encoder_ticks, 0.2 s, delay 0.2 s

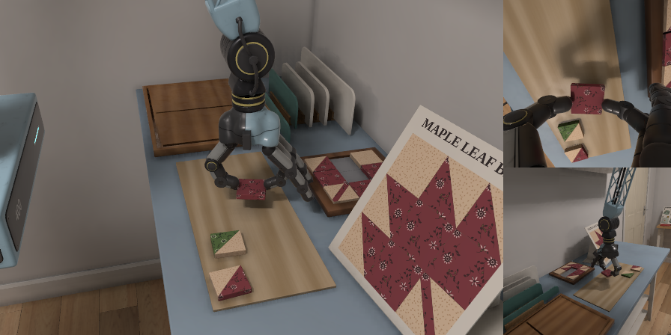R joints -32 35 -14 128 24 17 17, 538 165 58, 4 -1 -100, 94 -33 4, 48, tips 0 -37 158, 30 111 167, 0 34 160, -30 110 168. Torso joints 555. Camera 332 -595 598, 22 82 -53, 97 -26 1
1683,2452,1886,3504,2320,2242,2237,48,0,-37,158,30,111,167,0,34,160,-30,110,168,555

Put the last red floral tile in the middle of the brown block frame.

1585,2574,1724,3283,2416,2415,2583,32,0,-34,157,30,111,167,0,31,160,-30,111,167,555
